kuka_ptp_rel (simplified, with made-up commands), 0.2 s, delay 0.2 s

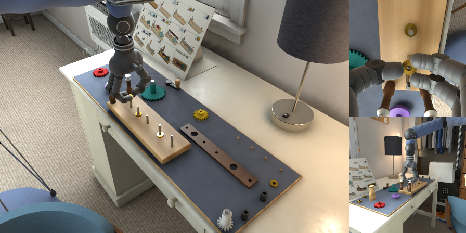R joints 101 37 -117 121 -68 -2 -19, 625 -162 87, 0 0 -100, -98 -18 0, 8, tips 0 -17 159, 15 13 160, -15 14 161. Torso joints 706. Base. Camera 402 -949 701, 33 67 -66, 89 -45 -1

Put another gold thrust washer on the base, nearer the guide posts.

PTP_REL {A1 -0.15, A2 -0.03, A3 -0.03, A4 -0.07, A5 0.06, A6 -0.13, A7 -0.04}
GRIP(0.0)
